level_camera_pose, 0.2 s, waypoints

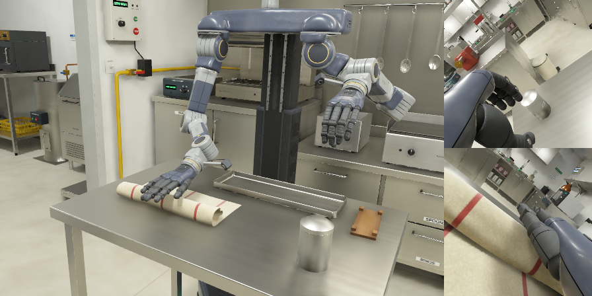R -127 455 932, -23 88 -41, -43 -47 -77, 31, tips 55 104 75, 27 144 97, 4 155 100, -18 142 102, -39 122 86. L 270 223 865, -18 94 -28, 50 34 80, 49, tips 15 -14 124, 21 -79 125, 4 -79 126, -12 -80 122, -28 -81 109. Base. Camera 448, 1 28 96, 100 -3 0
R468614483477588459457453423031t500500500i500500500m500500500r500500500l500500500 L568556466482594472550534580049t500500500i500500500m500500500r500500500l500500500 B500500500

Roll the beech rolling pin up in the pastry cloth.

R468616483477588459457453423030t501500500i500499501r500503497 Li500499500m500499500r499500500
